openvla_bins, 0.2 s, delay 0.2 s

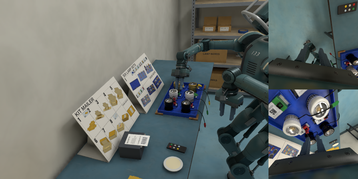R 293 -12 1416, -10 99 -1, 73 7 -68, 21. L 436 122 1016, 10 88 47, -60 -32 73, 39. Base. Camera 1605, -10 -88 -47

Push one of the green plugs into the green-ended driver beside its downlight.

135 127 128 131 155 124 48 128 128 128 128 128 128 90 128 128 128
